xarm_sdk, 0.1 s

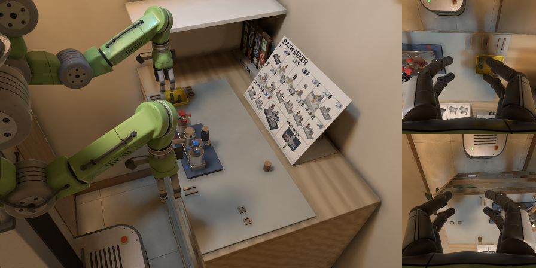R 351 -174 169, 1 0 -100, 0 100 0, 60, tips 19 -38 146, 18 38 147, -18 37 146, -18 -37 146. L 461 278 168, 0 0 -100, 0 100 0, 59, tips 18 38 147, 18 -37 146, -18 -37 147, -18 38 146. Base. Camera 280 -682 896, 22 66 -72, 95 -32 0
right.set_servo_cartesian([351.0, -173.8, 168.9, 179.8, 0.6, 179.9])
right.set_gripper_position(403)
right.move_thumb(18.7, -38.1, 146.3)
right.move_index(18.4, 37.7, 146.7)
right.move_middle(-18.4, 37.5, 146.4)
right.move_ring(-18.4, -37.5, 146.4)
left.set_servo_cartesian([460.7, 278.1, 167.5, 179.9, -0.2, -179.9])
left.set_gripper_position(401)
left.move_thumb(18.2, 38.0, 146.7)
left.move_index(18.4, -37.4, 146.4)
left.move_middle(-18.4, -37.4, 146.7)
left.move_ring(-18.4, 37.7, 146.2)
base.move(0.0, 0.0, 0.0)

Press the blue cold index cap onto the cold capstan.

right.set_servo_cartesian([345.3, -173.7, 167.4, 179.8, -0.1, 179.9])
right.set_gripper_position(402)
right.move_thumb(18.7, -38.2, 146.3)
right.move_index(18.4, 37.6, 146.3)
right.move_middle(-18.4, 38.1, 146.0)
right.move_ring(-18.4, -38.2, 146.0)
left.set_servo_cartesian([461.8, 278.0, 167.0, 179.9, -0.2, -179.9])
left.set_gripper_position(405)
left.move_thumb(18.2, 38.5, 146.4)
left.move_index(18.4, -37.8, 146.0)
left.move_middle(-18.4, -37.8, 146.7)
left.move_ring(-18.4, 37.8, 146.2)
base.move(0.0, 0.1, 0.0)
